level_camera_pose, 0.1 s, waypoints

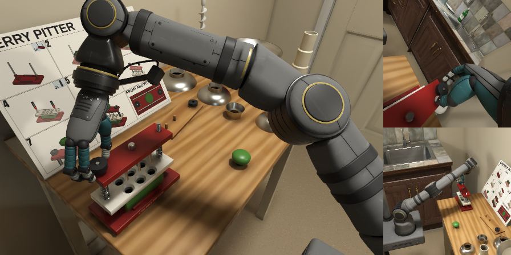R -136 306 283, -1 100 0, -31 0 -95, 38, tips 12 14 105, 20 64 106, 6 64 105. Base. Camera 456, 3 62 78, 100 -5 0
R466576321499600500469500405038t500500500i500500500m500500500 B500500500

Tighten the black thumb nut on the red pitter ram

R466577321500600500470500405019t501511499i500492500m500492500
